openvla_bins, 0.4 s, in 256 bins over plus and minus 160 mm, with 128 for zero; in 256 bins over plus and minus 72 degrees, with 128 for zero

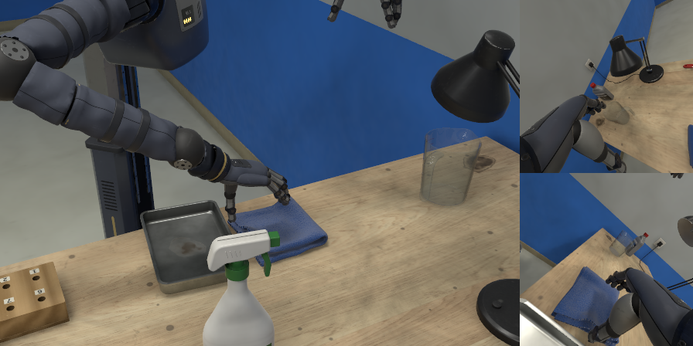R -9 64 1185, 19 80 57, 88 -40 25, 90, tips 15 -6 124, 21 99 125, 4 99 125, -13 99 122, -28 99 105. L 200 -302 1158, 0 86 51, -95 -16 27, 96, tips 15 12 123, 21 -106 124, 4 -106 125, -13 -107 122, -28 -104 102. Camera 1640, 0 -86 -51

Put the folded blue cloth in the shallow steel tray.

145 117 150 122 117 136 239 128 128 128 128 128 128 128 128 128 128 128 128 128 128 128 128 128 128 128 128 128 255 128 128 128 128 128 128 128 128 128 128 128 128 128 128 128
